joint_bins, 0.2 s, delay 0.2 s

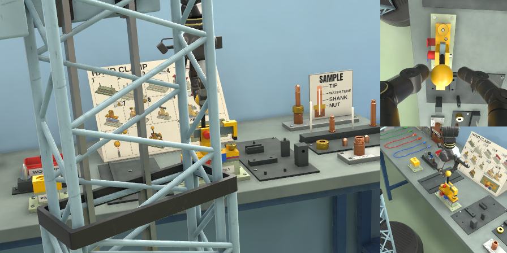R joints 48 51 -16 129 90 13 -125, 268 -411 226, 0 0 -100, 92 -40 1, 43, tips 0 -34 176, 30 125 157, 0 32 178, -30 123 159. Torso joints 898. Camera -952 478 585, 79 -55 -28, -59 -81 -7

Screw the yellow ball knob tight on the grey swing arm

130 128 132 128 128 124 72 67 128 129 128 128 128 128 128 125 128 128 128 128 129
